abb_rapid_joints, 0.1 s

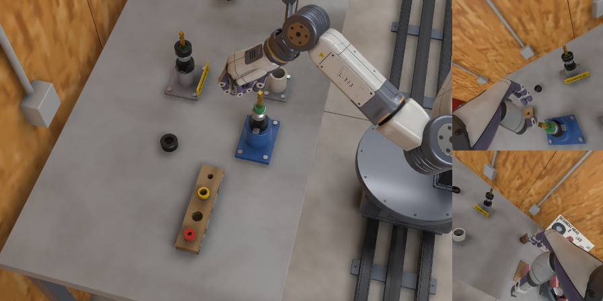R joints 116 16 -89 113 -100 93 -83, 449 37 298, 0 0 -100, 100 0 0, 96, tips 15 -12 123, 21 106 124, 4 106 125, -13 107 122, -28 104 102. L joints 46 73 -27 108 60 -82 39, 544 447 216, 3 -1 -100, -96 -27 -3, 33, tips 15 -23 124, 24 -71 125, 6 -71 126, -10 -41 63, -22 -40 58. Torso joints 731. Camera 366 1176 1184, 15 -50 -85, -97 -26 -2
T_ROB_R: MoveAbsJ [115.9,15.7,-88.7,113.4,-100.5,92.6,-82.7], vmax, fine, tool0;
T_ROB_R: g_MoveTo 96.0;
T_ROB_R: Set_thumb [14.9,-11.9,123.1];
T_ROB_R: Set_index [21.1,105.6,124.2];
T_ROB_R: Set_middle [3.9,106.2,125.3];
T_ROB_R: Set_ring [-12.6,106.7,121.6];
T_ROB_R: Set_little [-28.1,104.4,102.2];
T_ROB_L: MoveAbsJ [45.6,73.5,-27.3,107.5,59.8,-81.8,39.4], vmax, fine, tool0;
T_ROB_L: g_MoveTo 32.6;
T_ROB_L: Set_thumb [14.8,-23.2,124.4];
T_ROB_L: Set_index [23.6,-71.0,125.3];
T_ROB_L: Set_middle [6.3,-70.6,125.5];
T_ROB_L: Set_ring [-9.9,-40.8,63.5];
T_ROB_L: Set_little [-21.8,-39.8,57.6];
Set_torso [730.6];

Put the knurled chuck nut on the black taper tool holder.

T_ROB_R: MoveAbsJ [116.0,15.8,-88.7,113.5,-100.4,92.7,-82.6], vmax, fine, tool0;
T_ROB_L: MoveAbsJ [52.0,65.7,-32.6,100.7,49.6,-87.5,45.9], vmax, fine, tool0;
T_ROB_L: g_MoveTo 36.6;
T_ROB_L: Set_thumb [14.8,-20.5,124.4];
T_ROB_L: Set_index [23.5,-72.3,125.3];
T_ROB_L: Set_middle [6.3,-73.1,125.2];
T_ROB_L: Set_ring [-9.9,-40.8,65.5];
T_ROB_L: Set_little [-21.5,-39.9,58.1];
